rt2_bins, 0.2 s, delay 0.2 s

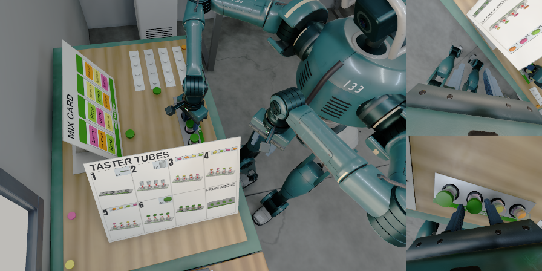R 403 -231 66, 0 0 -100, 21 -98 0, 44. L 324 30 244, 0 0 -100, 31 -95 0, 42. Base. Camera 721 231 945, -32 -39 -86, -85 52 9

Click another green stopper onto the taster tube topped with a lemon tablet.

0 154 117 137 129 121 112 138 128 128 128 128 128 128 159 128 128 128
